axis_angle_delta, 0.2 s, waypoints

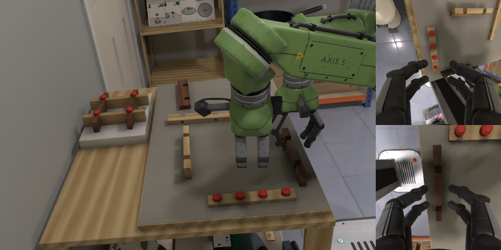R 374 48 79, 0 0 -100, 100 0 0, 37, tips 18 -27 146, 18 27 146, -18 27 146, -18 -27 146. L 498 211 189, -4 -35 -93, -11 -93 36, 40, tips 18 28 146, 18 -28 147, -18 -28 147, -18 27 147. Base. Camera 575 781 606, 5 -85 -53, -99 1 -11

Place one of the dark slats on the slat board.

right position: 0.0 0.1 -1.7; gripper: 3.8; thumb: 0.0 0.0 0.0; index: 0.0 0.1 0.0; middle: 0.0 0.1 0.0; ring: 0.0 -0.1 0.0
left position: 0.0 0.0 0.0; gripper: 4.0; thumb: 0.0 0.0 0.0; index: 0.0 0.0 0.0; middle: 0.0 0.0 0.0; ring: 0.0 0.0 0.0
base: 0.0 0.0 0.0
